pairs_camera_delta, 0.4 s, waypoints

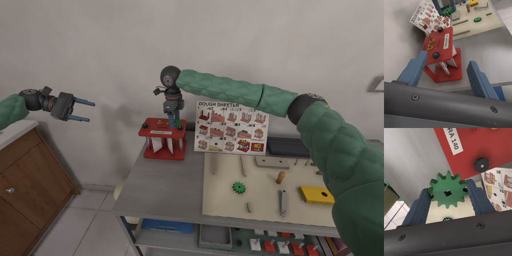R -81 -29 766, 0 81 58, 27 -56 78, 57. L -451 -71 719, 95 20 25, -11 93 -35, 65. Base. Camera 1565, 0 -81 -59

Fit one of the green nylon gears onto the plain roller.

R: position x=-70 y=-67 z=+64 rotation rx=+0.4 ry=-5.9 rz=-4.6 grip=-10 | L: position x=+0 y=+0 z=+0 | base forward=+0 left=+0 turn_left=+0.0
